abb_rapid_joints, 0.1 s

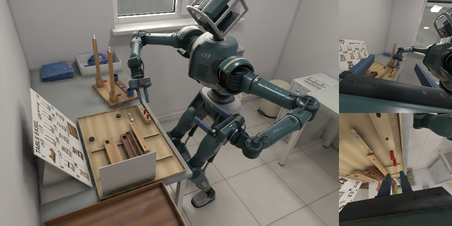R joints 81 46 -90 114 -77 46 -31, 405 -21 123, 0 70 -71, -100 0 0, 24. L joints 88 114 -99 108 8 78 -103, 301 380 303, 34 -93 14, -94 -35 0, 110. Torso joints 355. Base. Camera 781 983 876, -37 -70 -61, -90 42 6
T_ROB_R: MoveAbsJ [80.7,46.0,-90.1,114.0,-77.4,45.8,-31.1], vmax, fine, tool0;
T_ROB_R: g_MoveTo 24.0;
T_ROB_L: MoveAbsJ [87.6,114.4,-99.0,107.6,8.1,78.2,-103.0], vmax, fine, tool0;
T_ROB_L: g_MoveTo 110.0;
Set_torso [355.3];
Set_base [0.0,0.0,0.0];

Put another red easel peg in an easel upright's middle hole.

T_ROB_R: MoveAbsJ [77.6,45.4,-91.6,112.9,-79.9,43.4,-32.4], vmax, fine, tool0;
Set_base [-0.1,-0.2,0.0];
